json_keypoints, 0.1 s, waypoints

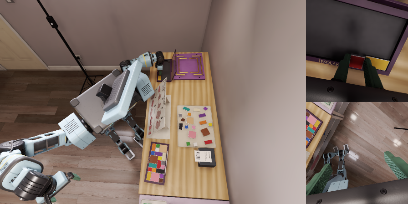R 358 -398 530, 0 0 -100, 0 -100 0, 110. L -115 623 43, 0 0 -100, 68 -73 0, 28. Base. Camera 690 -109 1310, -41 30 -86, 69 72 -7
{"right": {"points": [358.1, -397.8, 650.2, 358.1, -332.8, 530.2, 358.2, -462.8, 530.2]}, "left": {"points": [-114.6, 623.6, 162.6, -98.3, 605.6, 42.6, -131.4, 641.0, 42.6]}, "base": [0.0, 0.0, 0.000]}

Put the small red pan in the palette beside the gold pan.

{"right": {"points": [358.3, -398.4, 650.5, 358.4, -333.4, 530.5, 358.4, -463.4, 530.5]}, "left": {"points": [-115.4, 623.8, 158.9, -100.2, 607.1, 39.0, -130.8, 639.4, 38.9]}, "base": [-0.1, 0.1, -0.001]}
